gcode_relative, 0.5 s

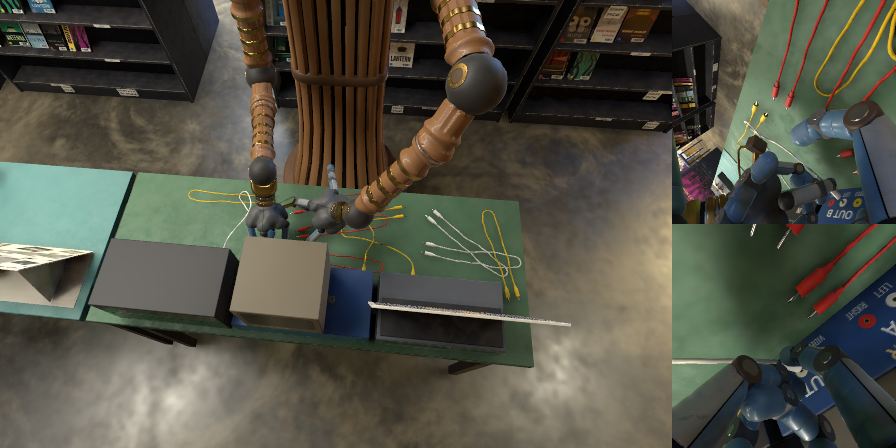R 664 -164 842, 58 2 -82, 82 3 58, 0, tips 0 16 153, 11 -3 179, 0 -24 111, -10 -3 178. L 539 -32 917, -38 -52 -77, 6 81 -58, 26, tips 0 23 163, 146 0 158, 0 -22 162, -144 0 159. Base. Camera 1098 122 2061, -41 -6 -91, -9 100 -3

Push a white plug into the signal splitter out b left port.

T1 G91 G1 X-4.8 Y-1.0 Z0.4
T2 G91 G1 X0.0 Y0.0 Z0.0 A0.0 B0.0 C0.0 S25.8
